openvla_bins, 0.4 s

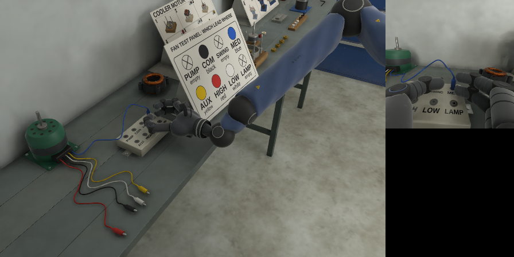R -136 -52 1104, -85 -27 46, 53 -56 64, 21, tips 0 -22 159, 15 21 160, -15 21 160. Base. Camera 725, -1 -77 -63

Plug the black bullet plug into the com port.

133 146 101 108 147 101 35 128 128 128 128 128 128 128 128 128 128 128 128
